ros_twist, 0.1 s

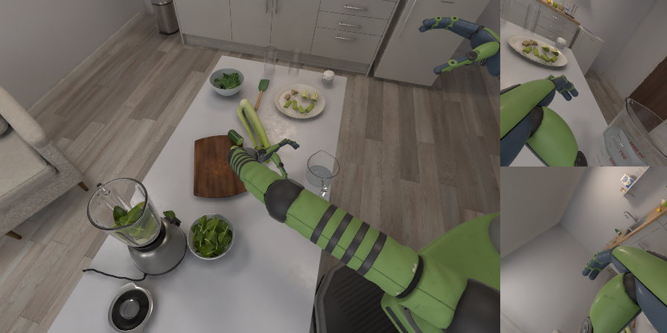R 508 -10 627, 57 82 -11, 82 -54 18, 118, tips 15 -28 141, 23 110 144, 6 110 144. L 663 176 88, -63 -59 -50, -69 72 1, 118, tips 15 50 124, 23 -134 127, 6 -135 127. Camera 212 613 956, 50 -26 -82, -47 -88 -1

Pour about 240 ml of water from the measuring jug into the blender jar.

right_twist: {linear: {x: 0.000, y: 0.000, z: 0.000}, angular: {x: 0.00, y: 0.00, z: 0.00}}
right_gripper: {position: 0.118}
right_thumb: {thumb_x: 0.000, thumb_y: 0.000, thumb_z: 0.000}
right_index: {index_x: 0.000, index_y: 0.000, index_z: 0.000}
right_middle: {middle_x: 0.000, middle_y: 0.000, middle_z: 0.000}
left_twist: {linear: {x: -0.010, y: 0.005, z: -0.018}, angular: {x: -0.02, y: -0.02, z: -0.08}}
left_gripper: {position: 0.118}
left_thumb: {thumb_x: 0.000, thumb_y: 0.000, thumb_z: 0.000}
left_index: {index_x: 0.000, index_y: 0.000, index_z: 0.000}
left_middle: {middle_x: 0.000, middle_y: 0.000, middle_z: 0.000}
